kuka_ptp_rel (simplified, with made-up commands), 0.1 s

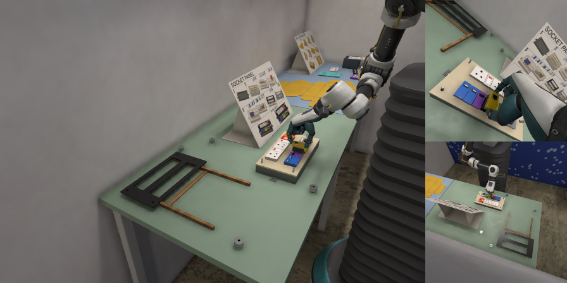R joints -38 14 126 -26 -86 89, 178 -374 90, 0 0 -100, 18 -98 0, 24, tips 16 20 124, 17 73 125, 6 45 63, -11 43 56, -22 42 51. Torso joints 454. Base. Camera 1023 29 599, -61 -62 -48, -69 72 -4

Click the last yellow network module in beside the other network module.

GRIP(9.3)
